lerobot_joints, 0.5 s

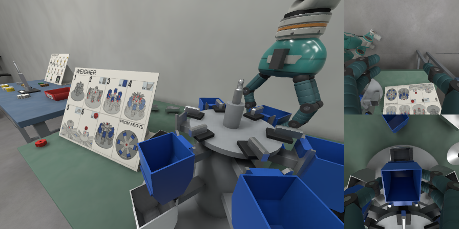R joints 64 86 -53 127 90 -85 -134, 362 -303 191, 0 -1 -100, -98 -19 0, 55, tips 0 -36 145, 12 37 146, -12 36 146. L joints 112 114 -78 119 -64 102 68, 307 414 389, 0 -1 -100, 80 60 0, 75, tips 0 47 145, 12 -45 147, -12 -45 147. Torso joints 471. Base. Head -18 26. Camera 195 -28 314, 86 -28 -44, -31 -95 0
{"right_j1.pos": 64.1, "right_j2.pos": 86.1, "right_j3.pos": -53.2, "right_j4.pos": 126.7, "right_j5.pos": 90.2, "right_j6.pos": -85.4, "right_j7.pos": -134.3, "right_grip.pos": 44, "right_thumb_x.pos": 0.0, "right_thumb_y.pos": -36.1, "right_thumb_z.pos": 145.1, "right_index_x.pos": 11.5, "right_index_y.pos": 36.6, "right_index_z.pos": 146.5, "right_middle_x.pos": -11.5, "right_middle_y.pos": 36.3, "right_middle_z.pos": 146.2, "left_j1.pos": 112.1, "left_j2.pos": 114.2, "left_j3.pos": -78.3, "left_j4.pos": 119.1, "left_j5.pos": -64.1, "left_j6.pos": 102.0, "left_j7.pos": 68.4, "left_grip.pos": 60, "left_thumb_x.pos": 0.0, "left_thumb_y.pos": 46.8, "left_thumb_z.pos": 145.3, "left_index_x.pos": 11.5, "left_index_y.pos": -45.4, "left_index_z.pos": 146.8, "left_middle_x.pos": -11.5, "left_middle_y.pos": -45.5, "left_middle_z.pos": 146.7, "t1.pos": 471.3, "forward.pos": 0.0, "left.pos": 0.0, "turn_left.pos": 0.0, "pan.pos": -17.9, "tilt.pos": 25.8}

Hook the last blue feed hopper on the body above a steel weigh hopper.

{"right_j1.pos": 67.4, "right_j2.pos": 87.5, "right_j3.pos": -53.7, "right_j4.pos": 126.6, "right_j5.pos": 93.4, "right_j6.pos": -86.6, "right_j7.pos": -134.4, "right_grip.pos": 60, "right_thumb_x.pos": 0.0, "right_thumb_y.pos": -47.6, "right_thumb_z.pos": 145.1, "right_index_x.pos": 11.5, "right_index_y.pos": 46.2, "right_index_z.pos": 146.5, "right_middle_x.pos": -11.5, "right_middle_y.pos": 45.8, "right_middle_z.pos": 146.2, "left_j1.pos": 112.0, "left_j2.pos": 114.2, "left_j3.pos": -78.4, "left_j4.pos": 119.1, "left_j5.pos": -64.1, "left_j6.pos": 101.9, "left_j7.pos": 68.3, "left_grip.pos": 60, "left_thumb_x.pos": 0.0, "left_thumb_y.pos": 47.0, "left_thumb_z.pos": 145.3, "left_index_x.pos": 11.5, "left_index_y.pos": -45.7, "left_index_z.pos": 146.8, "left_middle_x.pos": -11.5, "left_middle_y.pos": -45.6, "left_middle_z.pos": 146.6, "t1.pos": 471.7, "forward.pos": 0.0, "left.pos": 0.1, "turn_left.pos": 0.0, "pan.pos": -17.8, "tilt.pos": 25.8}
